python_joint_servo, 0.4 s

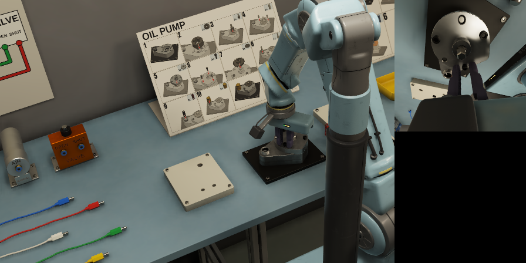R joints -12 16 -12 129 -5 41 40, 427 5 73, 0 0 -100, -83 -56 0, 16. Torso joints 437. Camera -518 540 972, 75 -25 -61, -40 -91 -12
arm.servo_j([-0.201, 0.287, -0.218, 2.245, -0.085, 0.723, 0.696])
arm.gripper.move(0.016)
torso.move(0.437)

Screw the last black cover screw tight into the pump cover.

arm.servo_j([-0.024, 0.269, -0.004, 2.267, -0.173, 0.706, -0.104])
